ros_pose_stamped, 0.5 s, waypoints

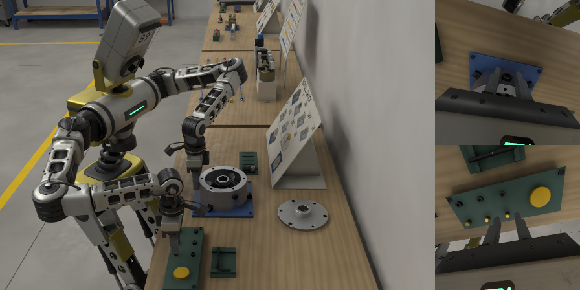R 431 -281 64, 0 0 -100, 44 -90 0, 30. L 331 4 71, 0 0 -100, -44 90 0, 31. Base. Camera 1008 -1063 912, -43 76 -48, 88 48 -2
right_pose: {position: {x: 0.4308, y: -0.2809, z: 0.0639}, orientation: {x: -0.974, y: -0.226, z: -0.001, w: 0.002}}
right_gripper: {position: 0.0304}
left_pose: {position: {x: 0.3306, y: 0.0044, z: 0.0714}, orientation: {x: 0.225, y: -0.974, z: 0.001, w: 0.000}}
left_gripper: {position: 0.0307}
base: {forward: 0.0000, left: 0.0000, turn_left: 0.000}

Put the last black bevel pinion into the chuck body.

right_pose: {position: {x: 0.4309, y: -0.2808, z: 0.0639}, orientation: {x: -0.974, y: -0.226, z: -0.001, w: 0.002}}
right_gripper: {position: 0.0299}
left_pose: {position: {x: 0.3185, y: -0.0003, z: 0.0998}, orientation: {x: 0.225, y: -0.974, z: 0.000, w: 0.000}}
